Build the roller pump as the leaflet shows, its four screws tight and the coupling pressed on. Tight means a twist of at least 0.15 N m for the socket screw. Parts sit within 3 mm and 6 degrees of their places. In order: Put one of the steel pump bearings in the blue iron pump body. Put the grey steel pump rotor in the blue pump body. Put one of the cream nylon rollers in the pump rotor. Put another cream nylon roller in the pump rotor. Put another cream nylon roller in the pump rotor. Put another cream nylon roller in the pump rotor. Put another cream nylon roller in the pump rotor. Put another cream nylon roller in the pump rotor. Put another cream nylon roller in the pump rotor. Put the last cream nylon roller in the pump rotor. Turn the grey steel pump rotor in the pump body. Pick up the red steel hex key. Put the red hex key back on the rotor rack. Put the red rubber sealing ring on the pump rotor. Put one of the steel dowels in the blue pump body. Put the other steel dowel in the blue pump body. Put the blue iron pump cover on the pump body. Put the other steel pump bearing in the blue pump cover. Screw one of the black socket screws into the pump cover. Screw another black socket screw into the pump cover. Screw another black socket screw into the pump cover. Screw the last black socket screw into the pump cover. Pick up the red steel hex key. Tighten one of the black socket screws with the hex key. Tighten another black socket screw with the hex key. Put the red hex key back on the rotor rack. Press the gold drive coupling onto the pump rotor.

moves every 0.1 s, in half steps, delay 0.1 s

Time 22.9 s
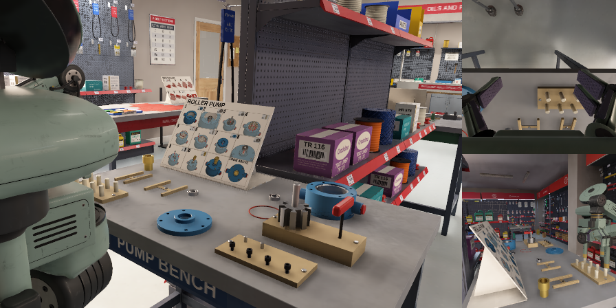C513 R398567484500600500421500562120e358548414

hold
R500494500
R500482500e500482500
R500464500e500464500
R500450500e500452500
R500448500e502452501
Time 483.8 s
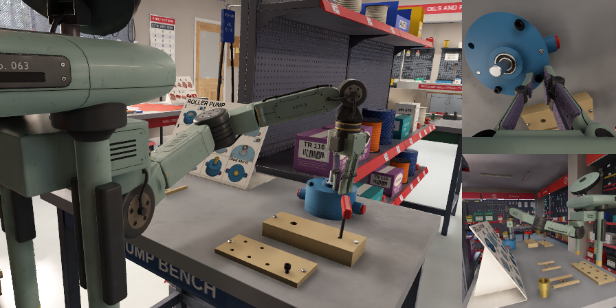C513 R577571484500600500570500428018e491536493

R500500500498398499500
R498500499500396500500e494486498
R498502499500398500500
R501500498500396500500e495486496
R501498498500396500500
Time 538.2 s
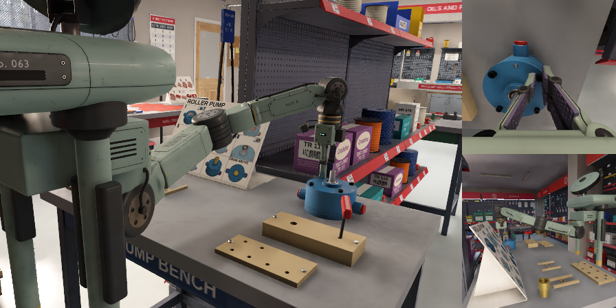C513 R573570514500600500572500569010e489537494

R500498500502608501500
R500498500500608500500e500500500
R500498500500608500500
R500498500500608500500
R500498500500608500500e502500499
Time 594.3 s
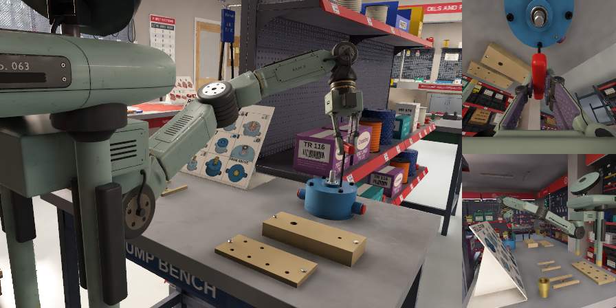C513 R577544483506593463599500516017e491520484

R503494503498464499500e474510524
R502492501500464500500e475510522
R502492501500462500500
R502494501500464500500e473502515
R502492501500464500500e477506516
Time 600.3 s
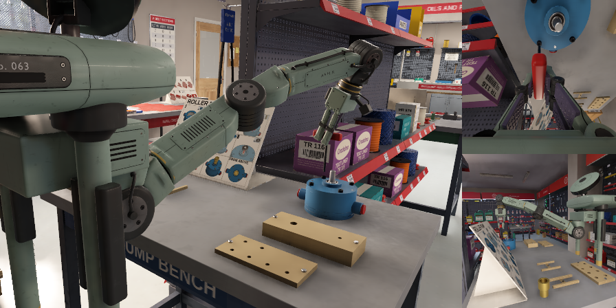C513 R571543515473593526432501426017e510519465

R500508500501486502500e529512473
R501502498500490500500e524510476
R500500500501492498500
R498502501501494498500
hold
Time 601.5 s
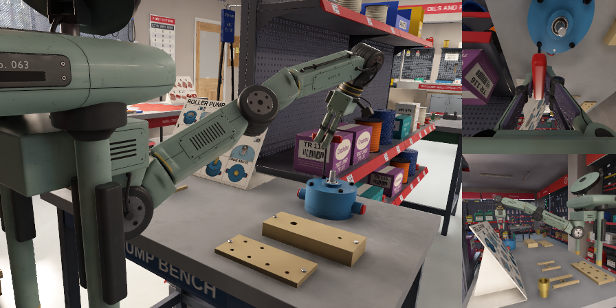C513 R571545515471593523440501420017e516522461

hold
R500502500
R502504501
R502508501
R500506500
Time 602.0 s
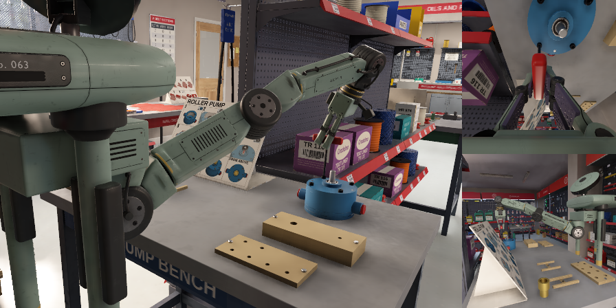C513 R572546515470592524440501420017e515522461

R498504499
hold
hold
hold
R500502500
hold
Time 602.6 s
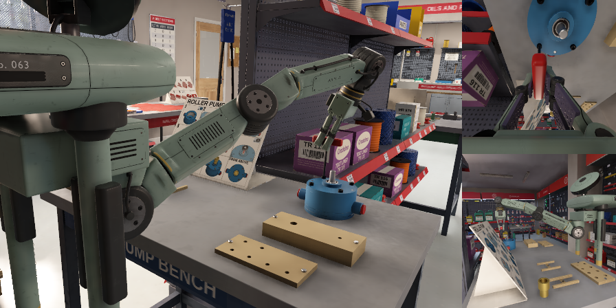C513 R572547515470592524440501420017e514520462

R500502500
R500502500
hold
hold
hold
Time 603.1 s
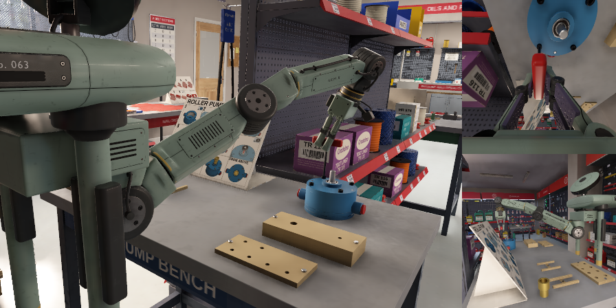C513 R572548515470592524440501420017e513520463

R500502500500506500500e491496510
R500502500499512502500
R499502502499520502500e464480529
R500502500500526500500e455478539
R500502500498530499500
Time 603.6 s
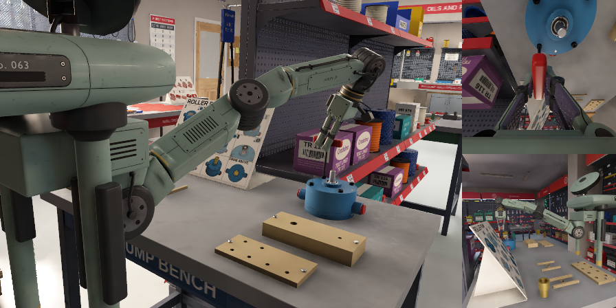C513 R572548515473592529430501429017e507516468

R501502502498530499500e466494530
R501502502499530502500
R501502502500530500500e469498528
R500502500498530499500
R502502501498530499500
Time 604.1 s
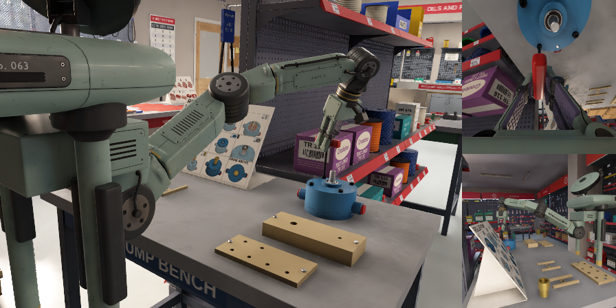C513 R572548515482592535413501451017e498514475

R502502501499528502500e475498522
R502502501499530502500
R501502502500530500500
R502504501498530499500e475508522
R502504501500528500500e479516523
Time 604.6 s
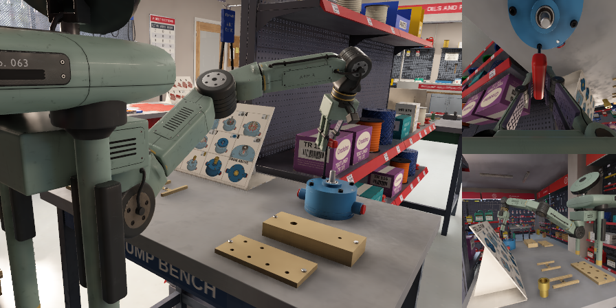C513 R572548515492592538403501477017e491513481

R502502501500528500500e480518525
R502502501498530499500
R502502501498530499500e481514524
R502504501500530500500e483520524
R504502501500528500500e485524523
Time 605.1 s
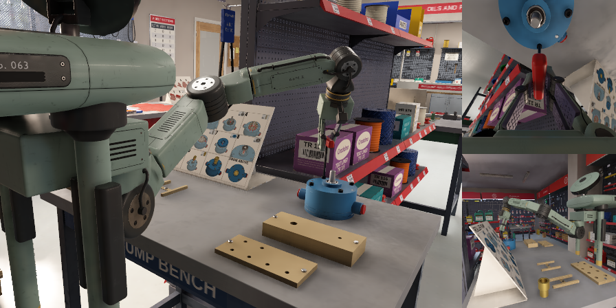C513 R573548516502592539400501504017e485518487

R502502501500524500500
R502502501500516500500
R502502501500508500500
hold
hold
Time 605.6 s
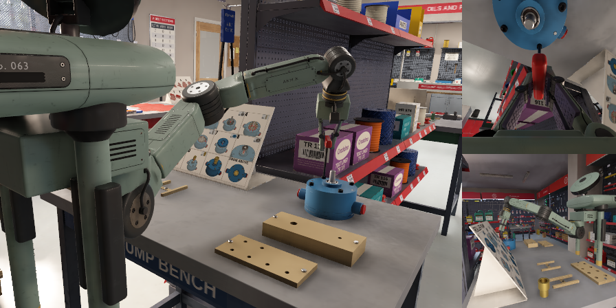C513 R573548516507592538401500517017e483520489

hold
R502502501500506500500
R502502501500514500500
R502502501501522498500
R502502501501528498500
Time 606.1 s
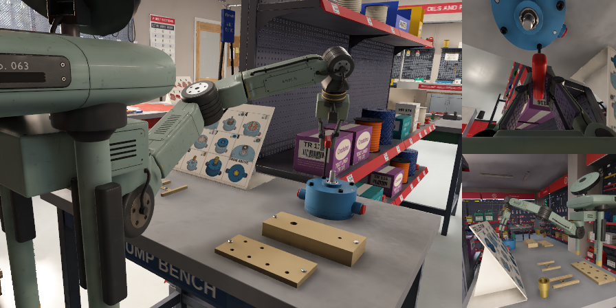C513 R573548516510592538403500526017e481520490

R504502501500532500500
R504502501500532500500
R504502501500530500500
R504502501501530498500e478506512
R502500499501532498500
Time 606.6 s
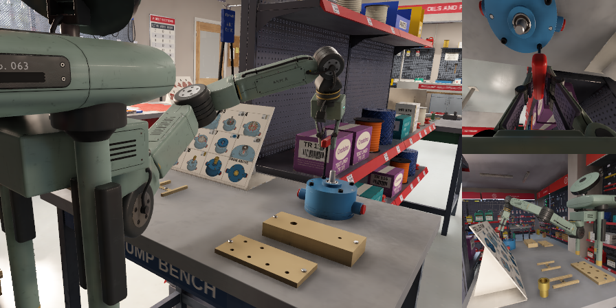C513 R574548516520592533415500552017e477522493

R502500499501532498500
R504500501501532498500
R504500501500530500500
R502500499501530498500
R502500499501532498500e483510510
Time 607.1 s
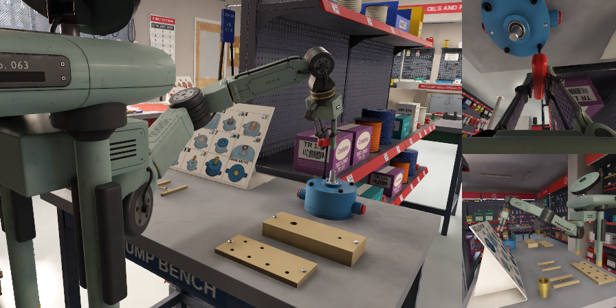C513 R574548515528592526433500574017e473526496

R502500499501532498500
R502500499501530498500
R500500500501524498500
R500500500501518498500
R502500501501510498500
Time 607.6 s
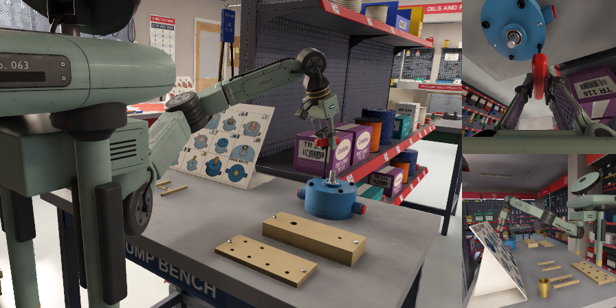C513 R574548515534592518453501588017e471528498

hold
hold
R502500501501506498500
R502500499501514498500
R502502499501522498500
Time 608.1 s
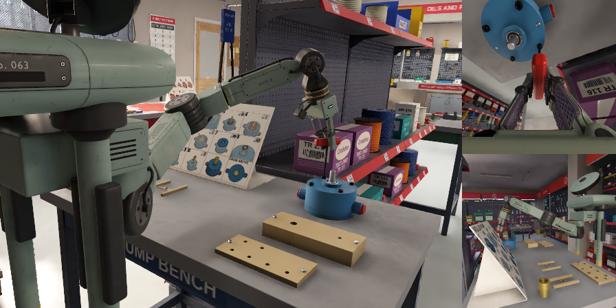C513 R574548515535592515459501591017e471529498

R502502499501530498500e496508505
R502502499501532498500
R502500499501532498500
R502500499501532498500
R503500497501534498500
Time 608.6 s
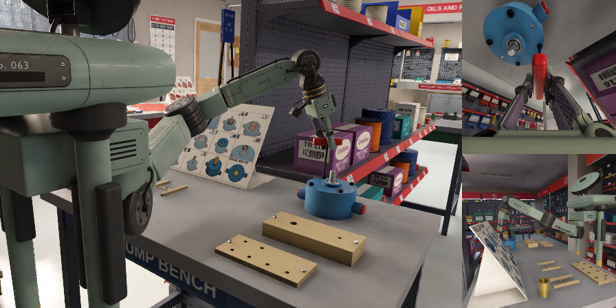C513 R575548515538592505485501599017e471532499

R503502497501534498500
R503502497501534498500
R502502499501534498500
R502502499501532498500e509504498
R503502497501534498500
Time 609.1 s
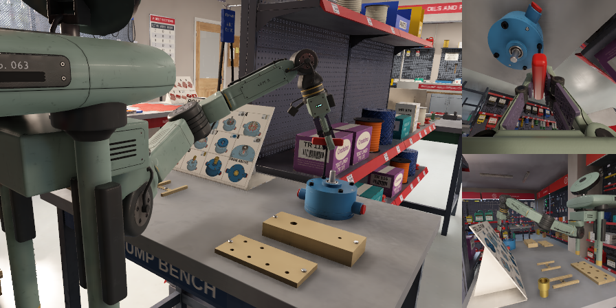C513 R575548514538592493515501599017e474534499

R503502497501534498500
R503502497500534500500
R503502497500532500500
R503502497501528498500
R501502496501522498500
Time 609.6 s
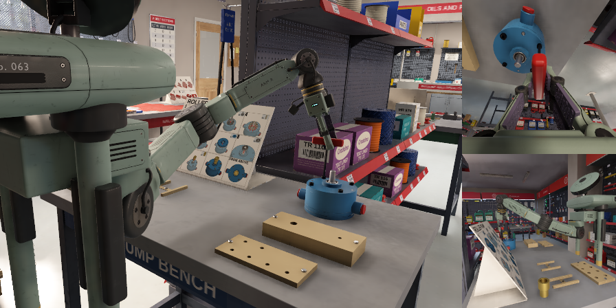C513 R575548514535592483541501591017e479535498

hold
hold
hold
R502502499500508500500
R502502499500514500500
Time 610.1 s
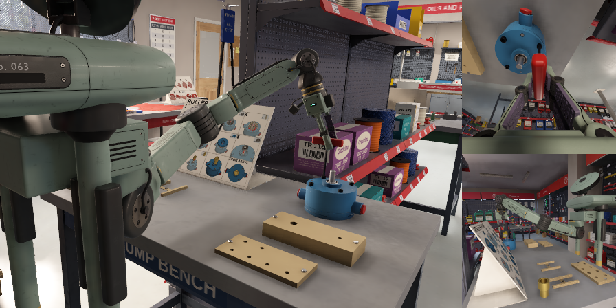C513 R575548514534592481547501588017e480535498

R503502497500522500500
R501500496500526500500
R501500496501530498500
R501500496501530498500
R501500496500530500500e523490486
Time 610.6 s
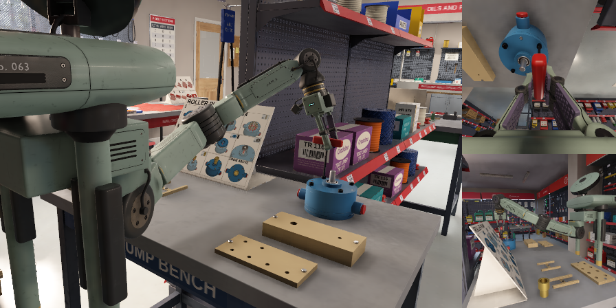C513 R574548514529592475564501576017e485535496

R501500496500530500500
R501500496500526500500
R501500496500520500500
hold
hold
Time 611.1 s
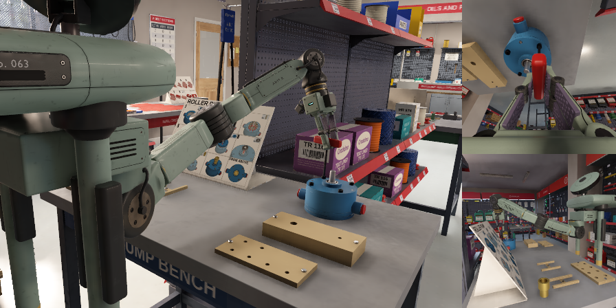C513 R574548513524592470577501564017e489533493

hold
R501500496500502500500
R501500496500498500500
R503500497500494500500
R502500499500492500500
R502500499500492500500
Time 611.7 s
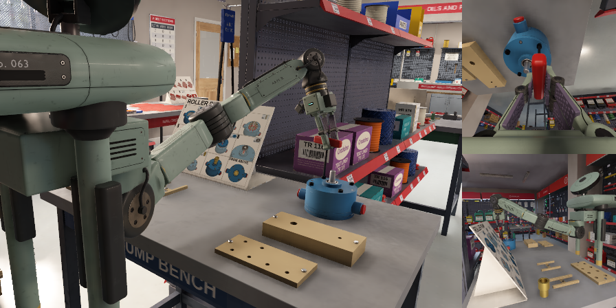C513 R574548513525592471574501567017e488534493

R502500501499494498500
hold
hold
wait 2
R502498499
R502494499
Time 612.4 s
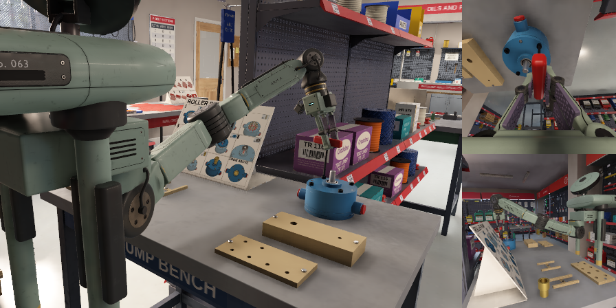C513 R574548513526592472573501569017e487534494

R501488498500498500500
R501484498501492498500
R501484498501484498500
R501486502500476500500
R503488503498470499500
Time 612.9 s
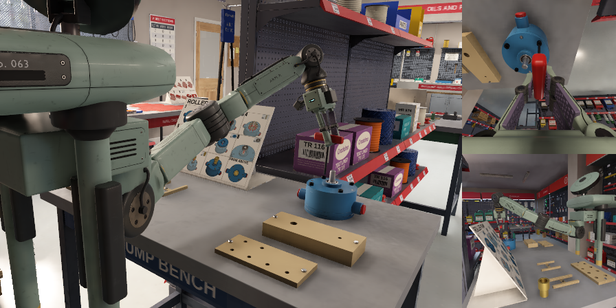C513 R575544513530592475565500576017e486533494

R506490500498466499500e477492506
R509494496500464500500
R512494493500464500500
R515496492500464500500
R515498492500464500500
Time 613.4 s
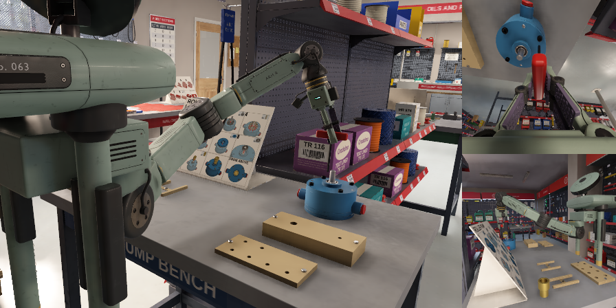C513 R578542512536592485537500593017e481531496

R514498494500464500500
R517498492500464500500
R517498492500464500500
R517498492501464498500e497486497
R515496492501464498500
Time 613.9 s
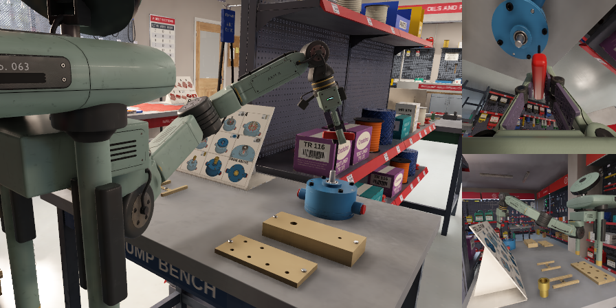C513 R582542510539592498503500600017e480529495

R513498491500464500500
R516500488500464500500
R517500486500464500500
R514498487500464500500e510482488
R512500487500464500500
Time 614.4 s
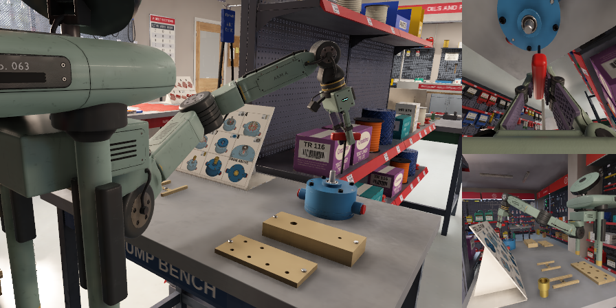C513 R586542507537592511470500595017e482526493

R515500486500464500500
R514500487500464500500
R514500489500464500500e529502486
R514502487500466500500
R514504489500466500500
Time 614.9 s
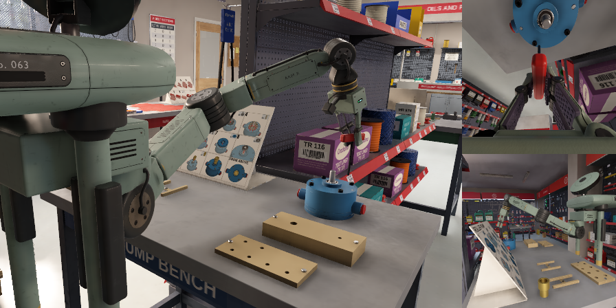C513 R589542504532592523441501580017e488524489

R508506494500472500500
R503510497500476500500
R500512500500482500500
R501512498500486500500
R500508500500490500500
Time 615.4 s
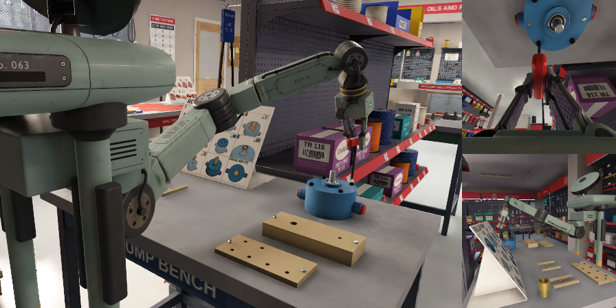C513 R590545503526592529425500567017e491524487

R498504499500494500500
R498502499
hold
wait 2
R501500498502500499500
R501502496
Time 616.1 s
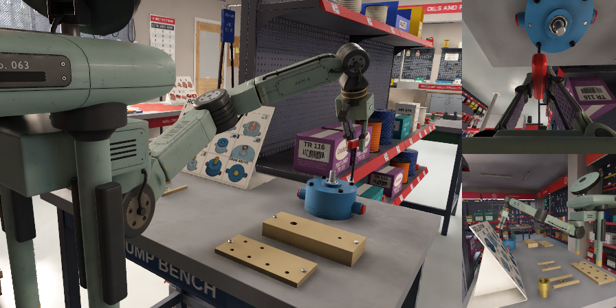C513 R590545503526592530424500565017e491524487

R501504498
R502506501
R500506500
R500504500
R500504500
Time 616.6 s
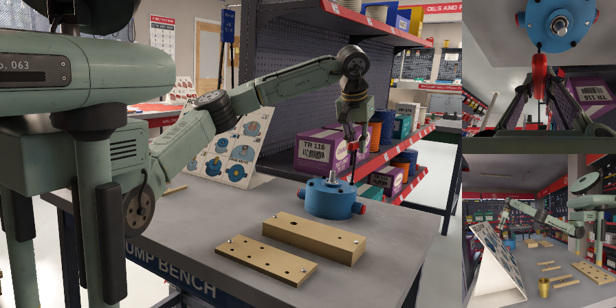C513 R590547502526592531424500565017e491525488

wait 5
R500500500
hold
R500502500
hold
hold
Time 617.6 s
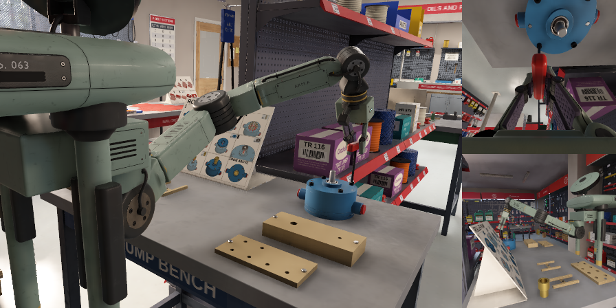C513 R590548502526592531424500565017e491525488

hold
R500500500500506500500
R500498500500514500500
R500498500500522500500
R501500498501528498500e484504512
R501500498501532498500
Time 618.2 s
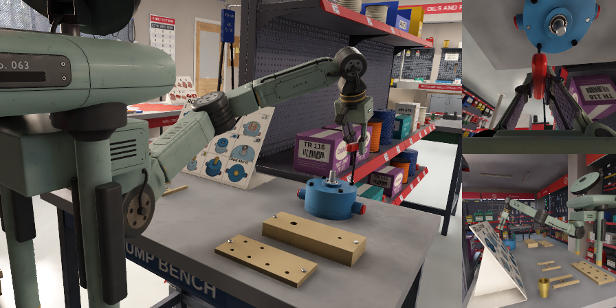C513 R591547502529592527432500573017e489526490

R501500498502534501500
R501500498500534500500
R501500498500534500500
R501500498502534501500
R501500498502534501500
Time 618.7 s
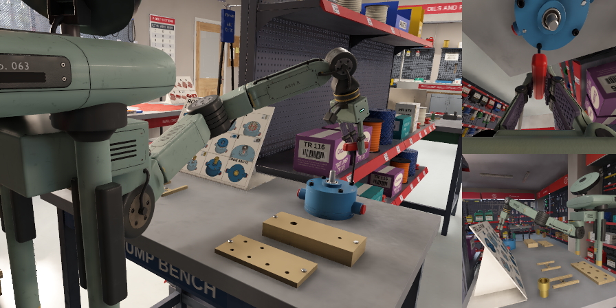C513 R591547502536592518455500590017e487530492

R501500498500534500500e494506507
R501500498500532500500
R501500498500526500500
R501500498501520498500
hold
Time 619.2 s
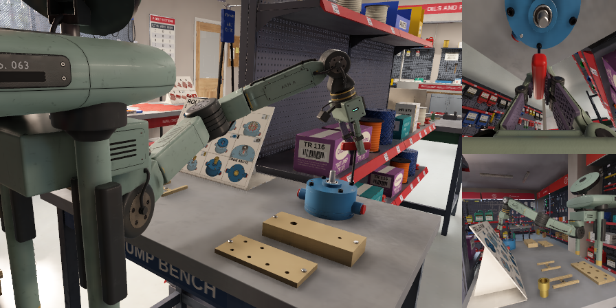C513 R591547502539592508479500598017e486531494

R501500498500506500500
hold
hold
R501500498501508498500
R501500498501514498500
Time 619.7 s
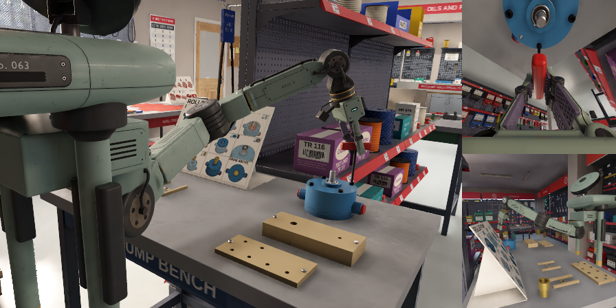C513 R591547502539592507483500598017e486532494

R501500498500520500500
R501500498500526500500
R501500498501528498500
R501500498501526498500
R501500498500522500500
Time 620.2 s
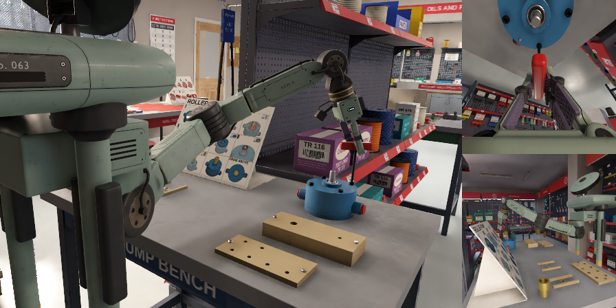C513 R591547501540592500501500600017e487534494

R501500498500518500500
hold
hold
R501500498501502498500
R501500498501500498500
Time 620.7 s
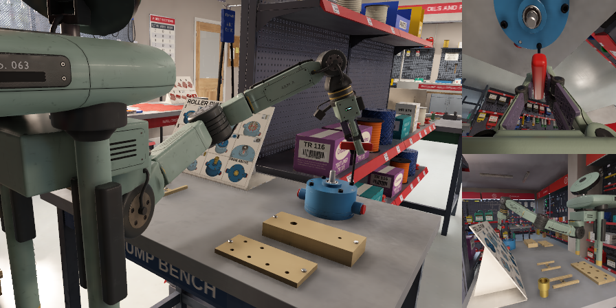C513 R591547501540592497509500600017e488534494

R500500500500496500500
R500500500500492500500
R500500500498492499500
R500500500498494499500e494494500
R500500500498496499500
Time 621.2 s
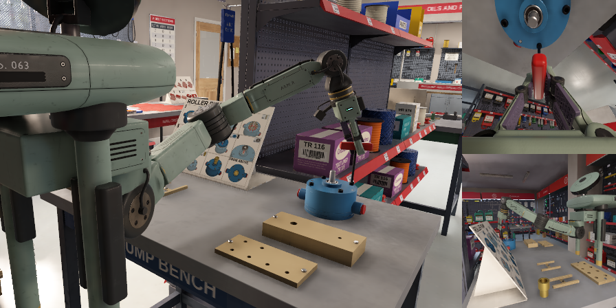C513 R591547501540592499504499600017e487534494

hold
hold
R500498500
R500496500
R500492500
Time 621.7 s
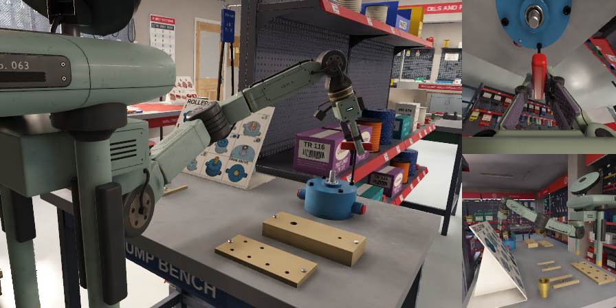C513 R591547501540592499503500600017e487533494

R501488498
R501484498500498500500
R499484498500494500500
R495484496500492500500
R492484493500488500500
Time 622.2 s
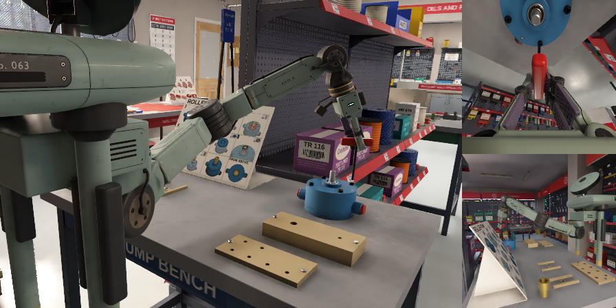C513 R591544501540592500499500600017e487531493

R485488487500486500500
R479492479500484500500
R474496476500482500500
R472498475500482500500
R473498478499480502500e474486505
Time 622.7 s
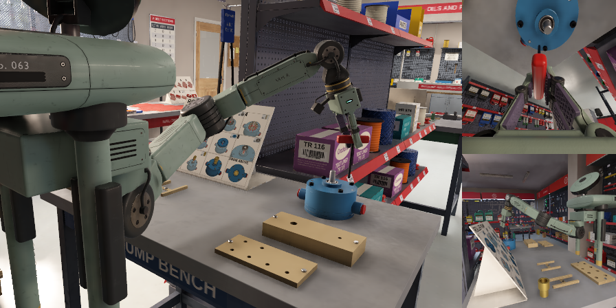C513 R585542496540591507484500599017e481529495

R473496478499480502500
R471496477498480501500
R468498482498480499500
R465500492500478500500
R465500500500476500500
